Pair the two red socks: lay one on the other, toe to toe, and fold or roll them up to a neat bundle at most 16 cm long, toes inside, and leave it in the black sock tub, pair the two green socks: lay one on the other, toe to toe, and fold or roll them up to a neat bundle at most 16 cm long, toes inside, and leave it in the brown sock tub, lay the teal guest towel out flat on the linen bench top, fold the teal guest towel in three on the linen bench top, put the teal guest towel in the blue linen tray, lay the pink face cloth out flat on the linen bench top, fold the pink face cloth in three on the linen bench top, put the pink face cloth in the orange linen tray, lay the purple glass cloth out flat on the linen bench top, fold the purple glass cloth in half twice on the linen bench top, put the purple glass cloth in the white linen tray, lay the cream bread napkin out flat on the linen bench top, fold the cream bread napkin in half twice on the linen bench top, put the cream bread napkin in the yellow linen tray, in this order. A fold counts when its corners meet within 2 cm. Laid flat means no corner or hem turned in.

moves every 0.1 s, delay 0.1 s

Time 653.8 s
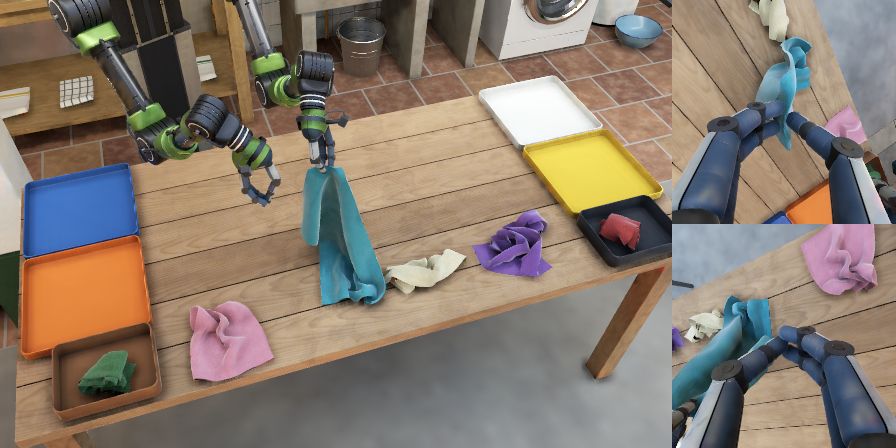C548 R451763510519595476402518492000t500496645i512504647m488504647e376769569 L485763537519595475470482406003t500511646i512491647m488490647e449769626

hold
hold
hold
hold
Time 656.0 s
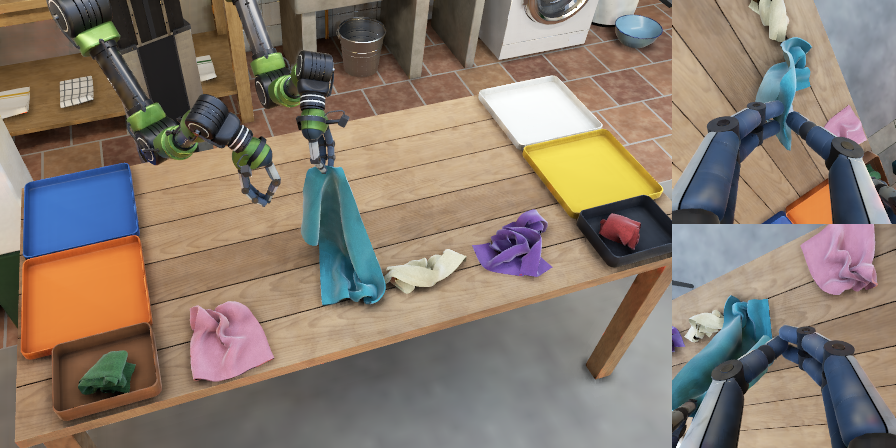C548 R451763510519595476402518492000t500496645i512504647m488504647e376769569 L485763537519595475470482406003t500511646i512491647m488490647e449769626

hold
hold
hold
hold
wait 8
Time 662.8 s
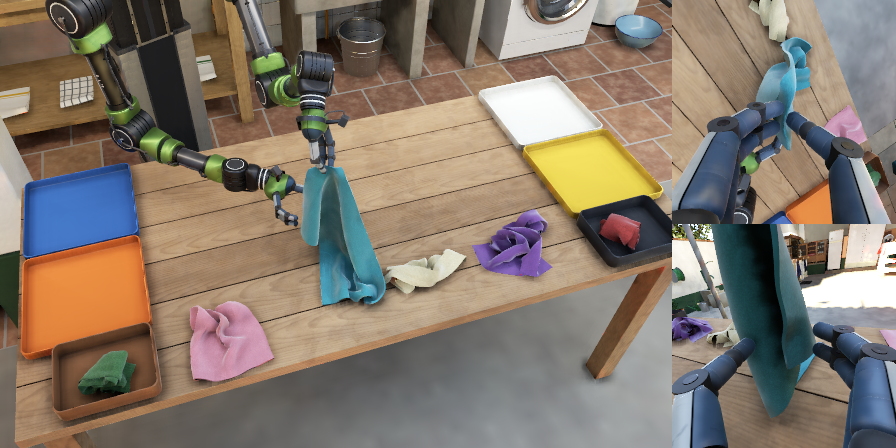C548 R471809541562510422421504438059t500461645i512537647m488537647e344793609 L485763537519595475470482406003t500511646i512491647m488490647e449769626

R503503517499522500500
R499504521499522501500
R495505524499522502500
R493505523499519503500
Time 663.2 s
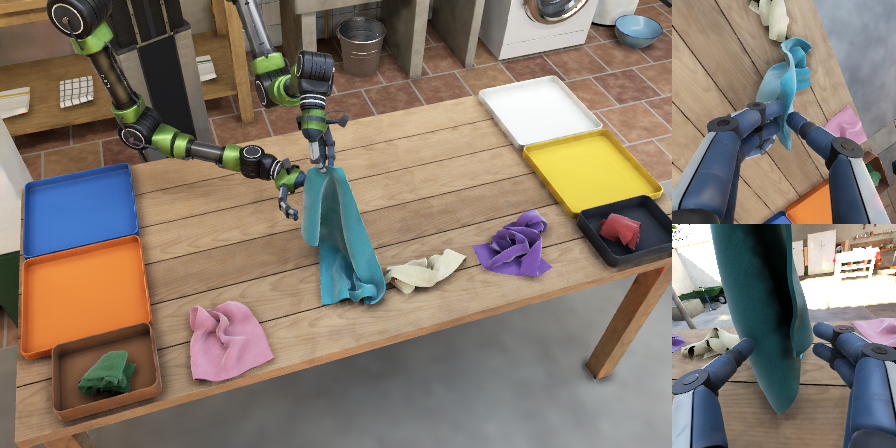C548 R472810546541508409409503459059t500461645i512537647m488537647e349792609 L485763537519595475470482406003t500511646i512491647m488490647e449769626

R492504519499515503500
R494502512
hold
R498500503500502500500
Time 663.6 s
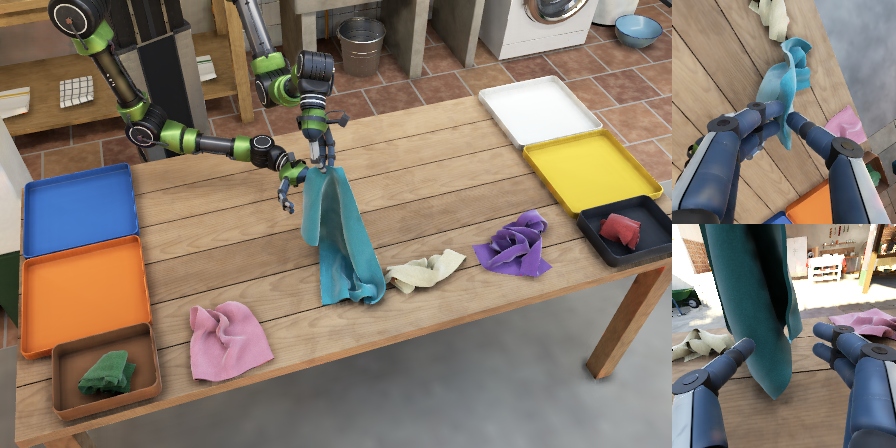C548 R470812552526509404404500474059t500461645i512537647m488537647e354791611 L485763537519595475470482406003t500511646i512491647m488490647e449769626

hold
R499499501
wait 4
R498499500
hold
hold
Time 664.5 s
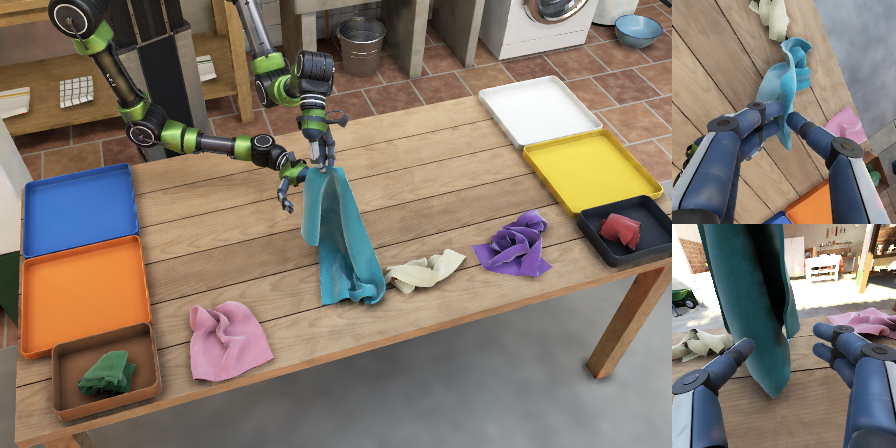C548 R470812552525509404403500475059t500461645i512537647m488537647e354791611 L485763537519595475470482406003t500511646i512491647m488490647e449769626

hold
R500499497t500504500i500496500m500496500
R501499492t500512500i500488500m500488500
R502499486t500512500i500488500m500488500
R502500481t500501500i500499500m500499500
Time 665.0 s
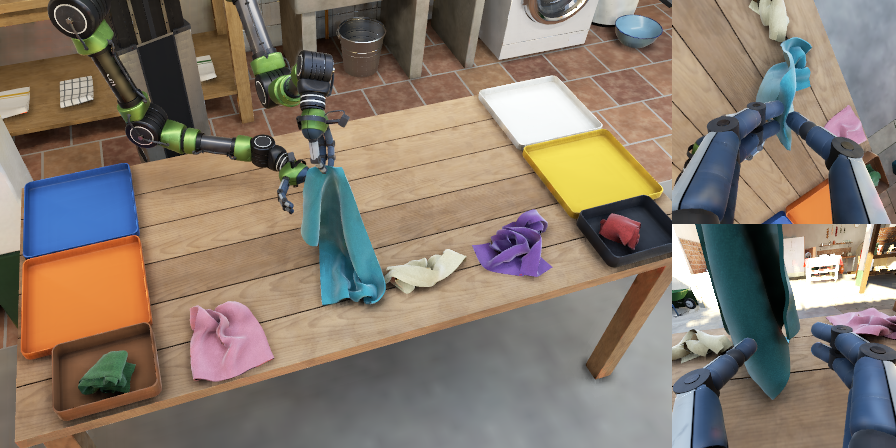C548 R470812551525509404403500475052t500465645i512534647m488534647e354791611 L485763537519595475470482406003t500511646i512491647m488490647e449769626

R502499478t500505499i500496499m500496499
R502499477t500501500i500499500m500499500
R502500477t500505499i500495499m500495499
R501500478t500506499i500494499m500495499
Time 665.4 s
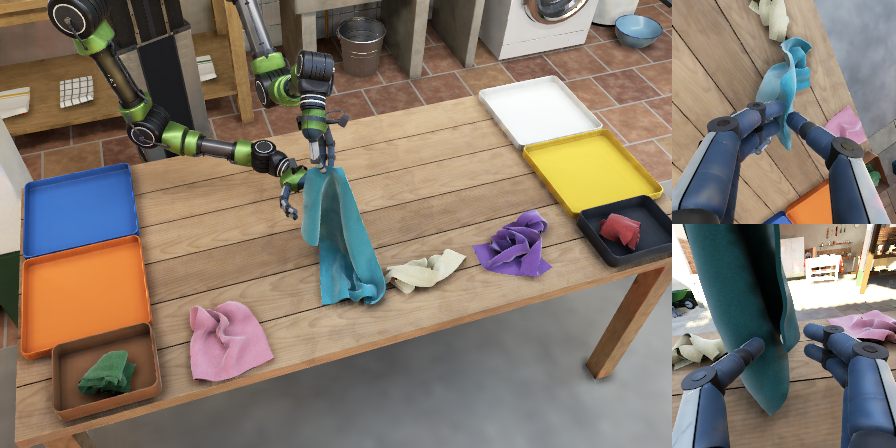C548 R471812544525509404403500475038t500472645i512527646m488527646e356790609 L485763537519595475470482406003t500511646i512491647m488490647e449769626

R501499482t500502500i500497500m500498500
R501499486t500501500i500499500
Rt500503500i500498500m500497500
Rt500500501i500500501m500500501
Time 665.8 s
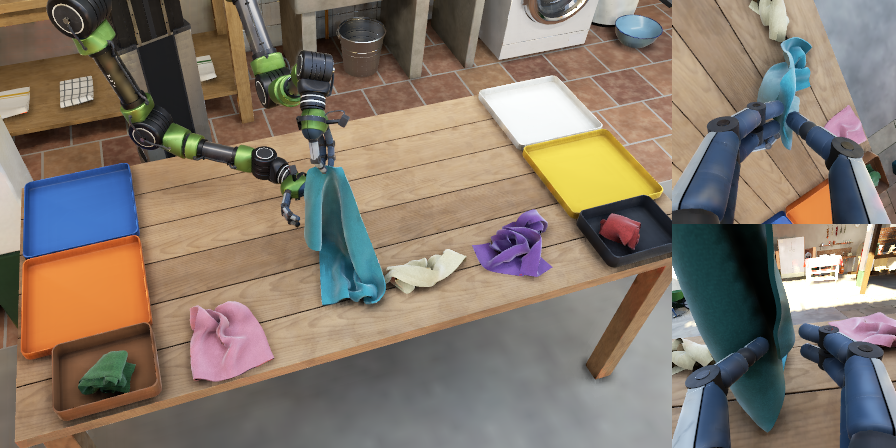C548 R472812538525509404403500475031t500476645i512523646m488524646e358790608 L485763537519595475470482406003t500511646i512491647m488490647e449769626

Rt500503500i500497500m500498500
Rt500498501i500501501m500501501
Ri500501500
Rm500501500
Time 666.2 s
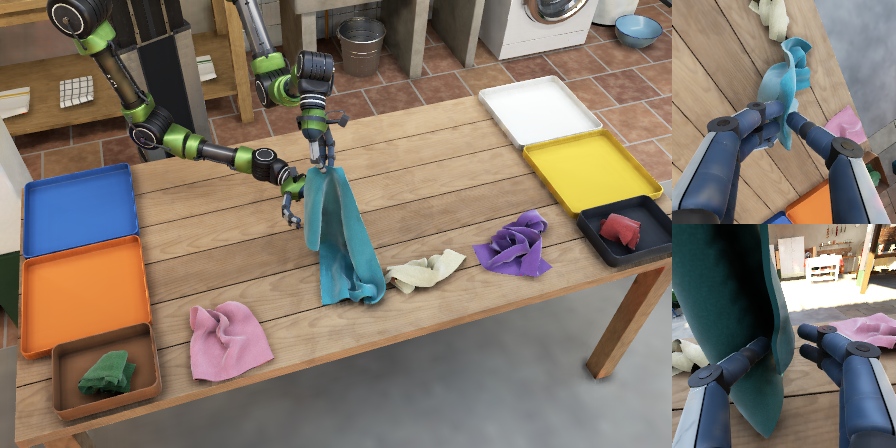C548 R472812537525509404403500475028t500477645i512522646m488523646e358789607 L485763537519595475470482406003t500511646i512491647m488490647e449769626

hold
hold
hold
hold
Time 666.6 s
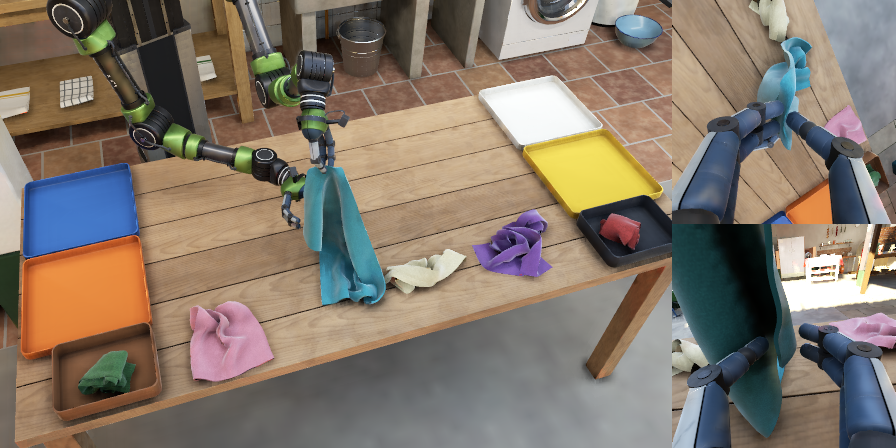C548 R472812537525509404403500475031t500475646i512523646m488524647e358789607 L485763537519595475470482406003t500511646i512491647m488490647e449769626

hold
hold
hold
hold
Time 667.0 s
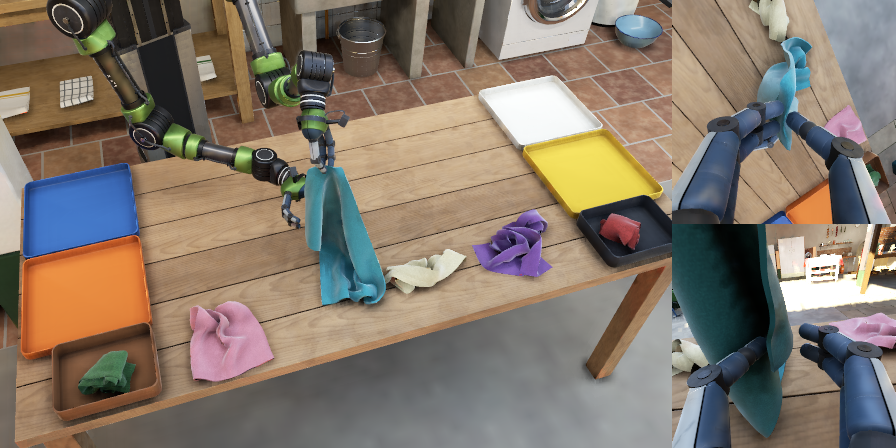C548 R472812537525509404403500475031t500475646i512523646m488524647e358789607 L485763537519595475470482406003t500511646i512491647m488490647e449769626

hold
hold
hold
hold
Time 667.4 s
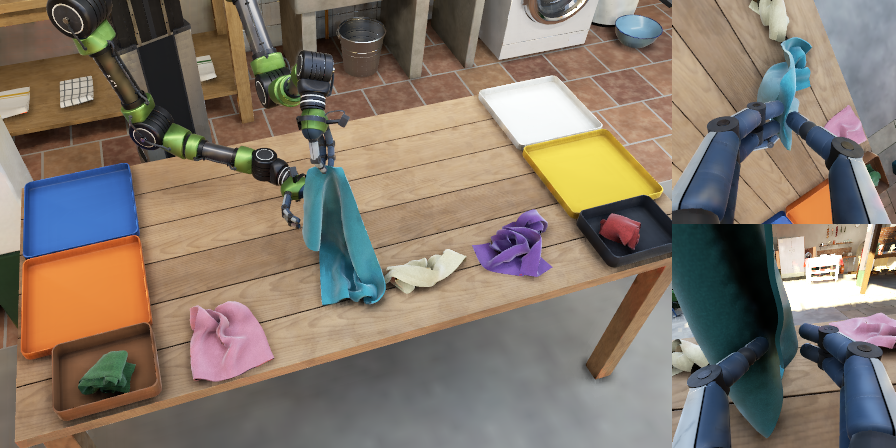C548 R472812537525509404403500475031t500475646i512523646m488524647e358789607 L485763537519595475470482406003t500511646i512491647m488490647e449769626

hold
hold
hold
hold
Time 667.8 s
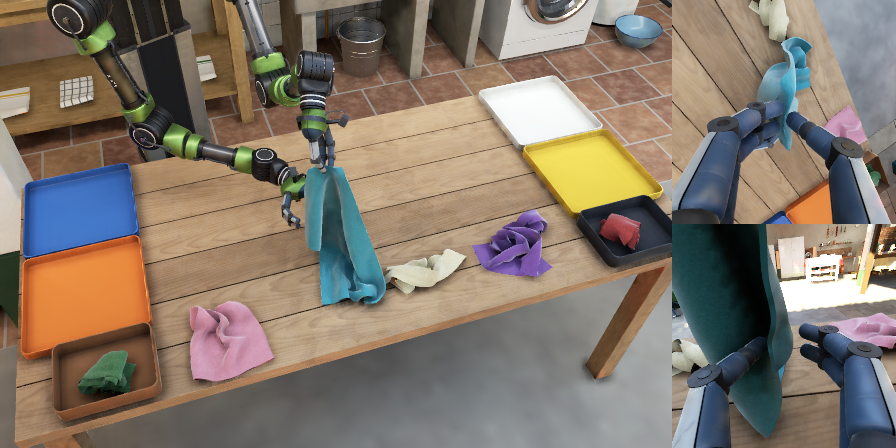C548 R472812537525509404403500475031t500475646i512523646m488524647e358789607 L485763537519595475470482406003t500511646i512491647m488490647e449769626

hold
hold
hold
hold
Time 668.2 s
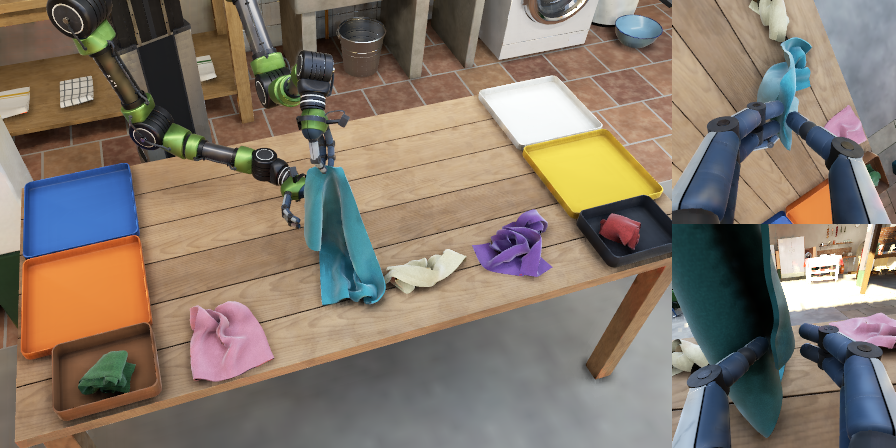C548 R472812537525509404403500475031t500475646i512523646m488524647e358789607 L485763537519595475470482406003t500511646i512491647m488490647e449769626

hold
hold
Rt500502500i500499500m500498500
Rt500505500i500495500m500495500
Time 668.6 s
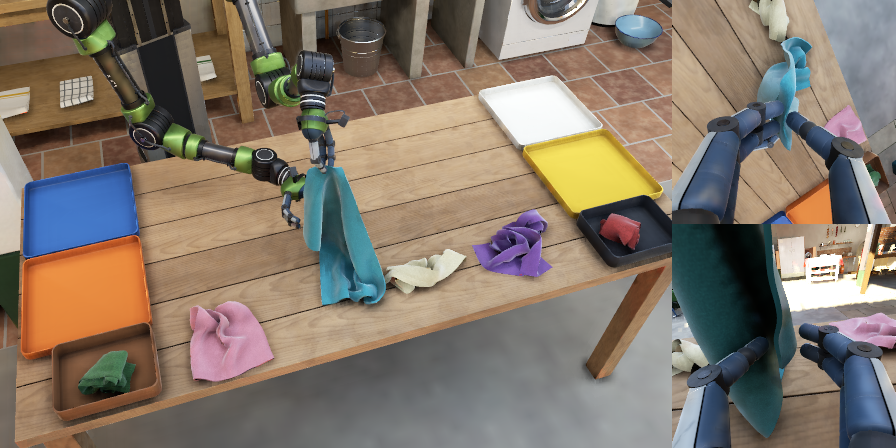C548 R472812537525509404403500475031t500475646i512523646m488524647e358789607 L485763537519595475470482406003t500511646i512491647m488490647e449769626

Rt500506500
Rt500506500i500495500m500495500
Rt500506500i500495500m500495500
Rt500506500i500495500m500495500
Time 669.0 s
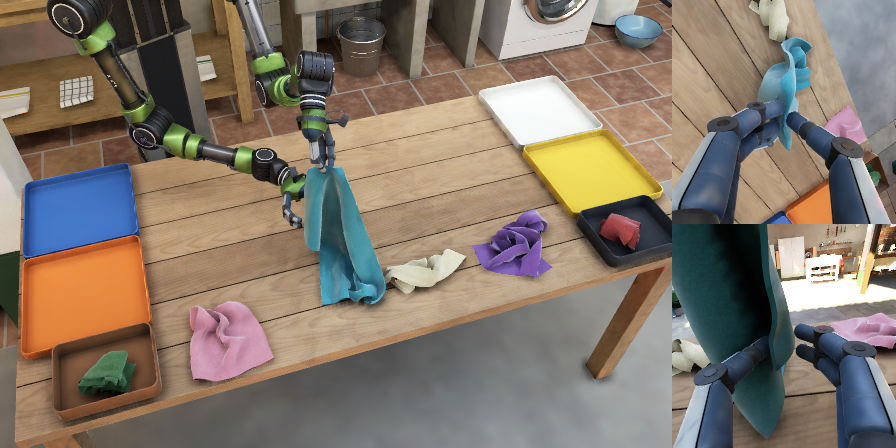C548 R472812537525509404403500475020t500482646i512518646m488519647e358789607 L485763537519595475470482406003t500511646i512491647m488490647e449769626

Rt500506500i500495500m500495500
Rt500506500i500495500m500495500
Rt500506500i500495500m500495500
Rt500506500i500495500m500495500
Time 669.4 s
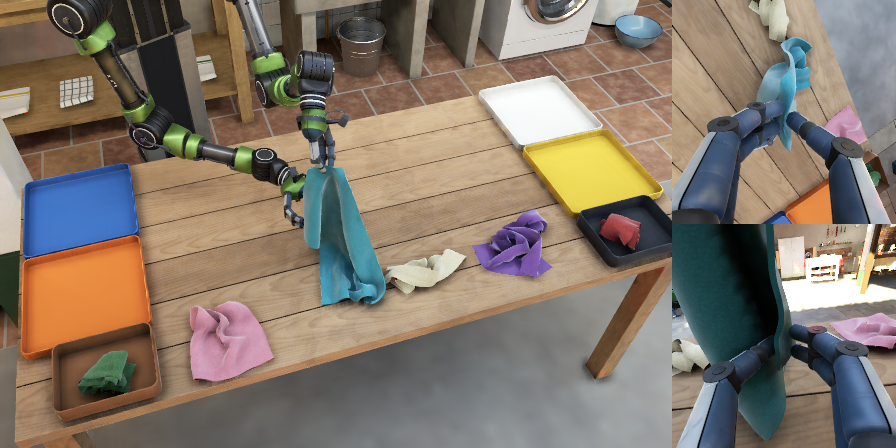C548 R472812537525509404403500475007t500489646i512513647m488513647e358789607 L485763537519595475470482406003t500511646i512491647m488490647e449769626

Rt500506500i500495500m500495500
Rt500506500i500495500m500495500
Rt500506500i500494500m500494500
Rt500503499i500493499m500493499
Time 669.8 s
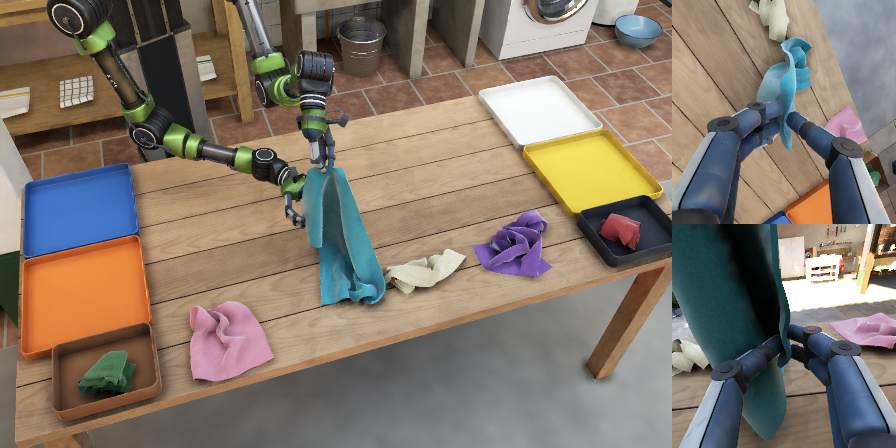C548 R472812537525509404403500475000t500493647i512510648m488510648e358789607 L485763537519595475470482406003t500511646i512491647m488490647e449769626

Ri500492498m500492498
Rt500505498i500495498m500493498
Rt500510496i500494497m500494497
Rt500513494i500492496m500492496
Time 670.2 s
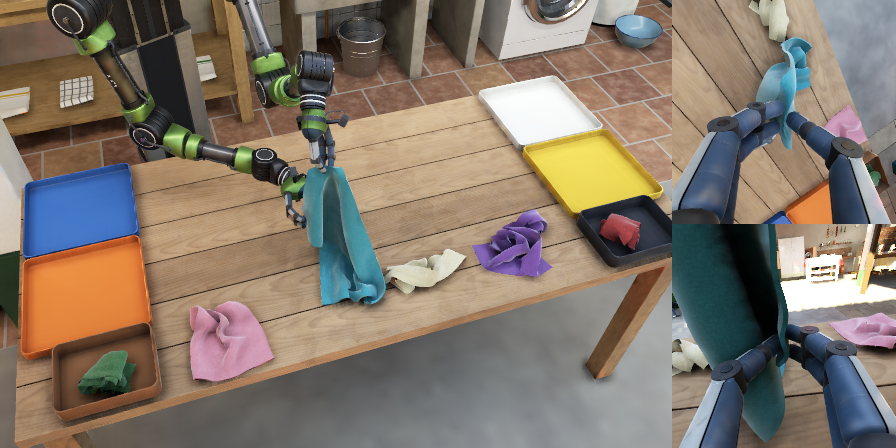C548 R472812537525509404403500475000t500492648i512508648m488508648e358789607 L485763537519595475470482406003t500511646i512491647m488490647e449769626

Rt500514494i500491496m500491496
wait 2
R499496500499500498500
R499492501498499496500
R499489501496497494500
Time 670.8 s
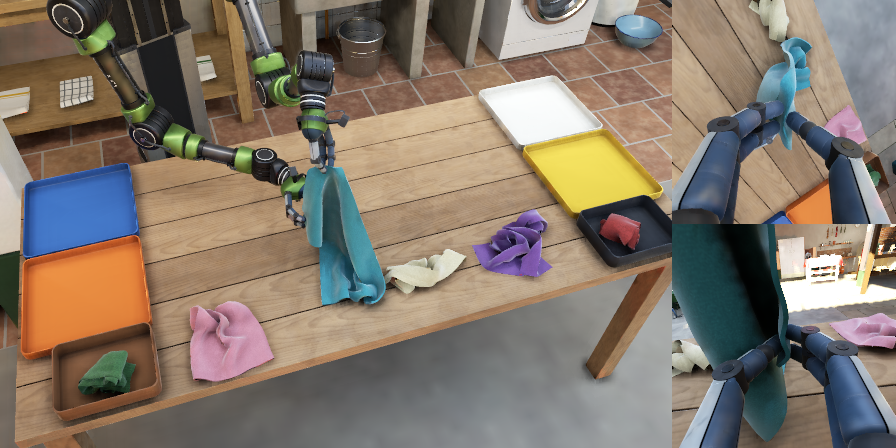C548 R472811537525508404403501475000t500493647i512508648m488509648e358789607 L485763537519595475470482406003t500511646i512491647m488490647e449769626

R500486502495495492500
R502485503495494492500 L499499502
R503485504496492493500
R504485504496491494500
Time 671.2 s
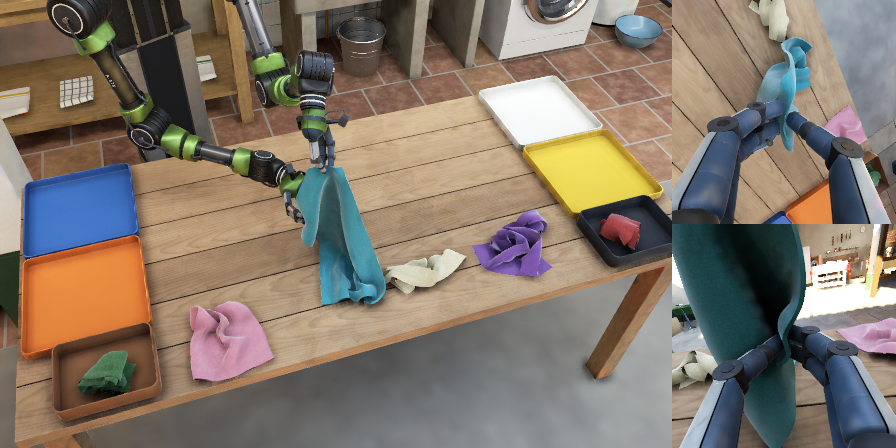C548 R472807537531501405405508470000t500493647i512508648m488509648e357790607 L485763537519595475470482406003t500511646i512491647m488490647e449769626

R504487503496491496500 L500499502
R503488502496491498500
R502490500497491501500 L500500503
R499493495498492504500
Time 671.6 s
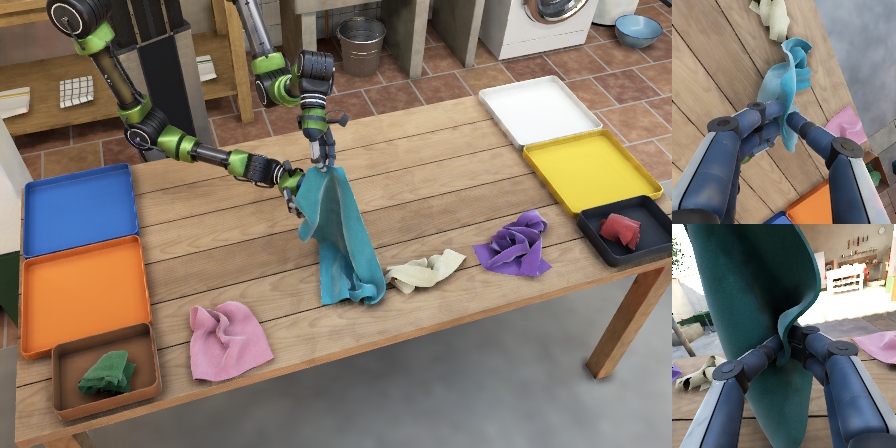C548 R474803538540496408409510460000t500493647i512508648m488508648e355790607 L486763538519595475470482406003t500511646i512491647m488490647e449769626

R494495489499494507500 L499499504
R491497486500497508500
R489497486501499507500 L500499503
R489497487501499507500 L500499503
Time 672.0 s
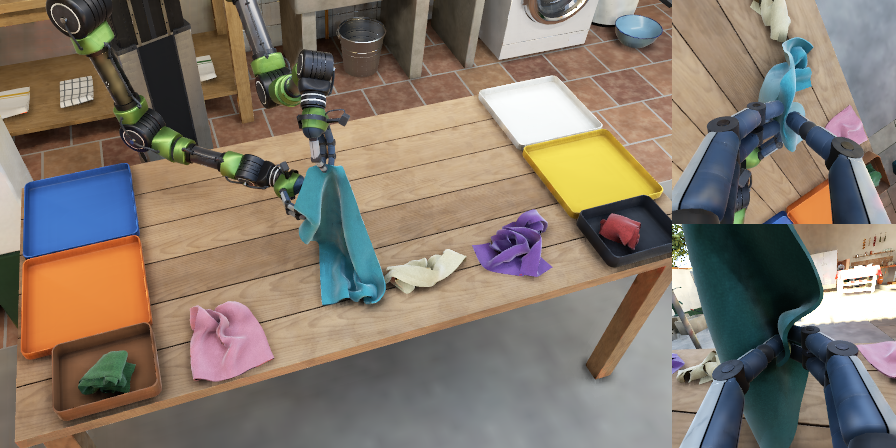C548 R473802535546498411411504454000t500493647i512508648m488508648e352791607 L486763539519595475470482406003t500511646i512491647m488490647e449769627

R489497487501501506500
R489498487501502506500 L500499503
R484498483502503508500 L500499503
R478496476503505511500 L500499504
